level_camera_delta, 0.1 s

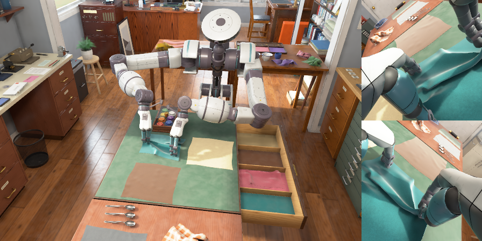R -193 1007 1339, 0 100 1, -3 1 -100, 0, tips 22 57 150, 25 74 154, 6 65 151. L -27 1030 1303, 0 100 -1, 24 1 97, 117, tips 22 8 153, 30 -126 155, 6 -132 153. Base. Camera 1849, 0 55 84, 100 0 0

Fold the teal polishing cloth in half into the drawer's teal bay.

R500500500t505526487i504474489m501496498 L500502501500500500502t500505499i500498500m500503501 B500500500
